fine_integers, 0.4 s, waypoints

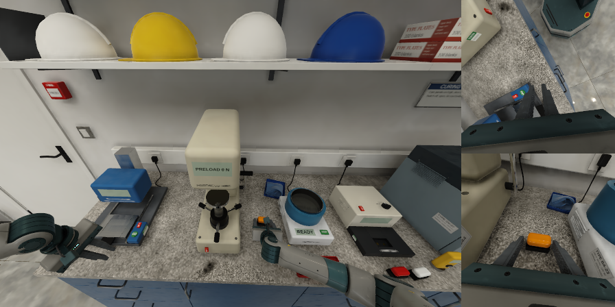R 628 -158 882, 80 -6 -59, -7 -100 1, 76. L 390 463 1041, 24 -10 -96, -90 36 -26, 19. Camera 142 5 1659, 83 2 -56, 3 -100 0
62805,-15754,88163,27672,-936,13996,7604,39003,46275,104089,-16660,24686,-3335,1882

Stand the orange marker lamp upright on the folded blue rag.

62998,-15804,88219,29152,-1059,11010,7604,38984,46244,104115,-16656,24686,-3340,1882
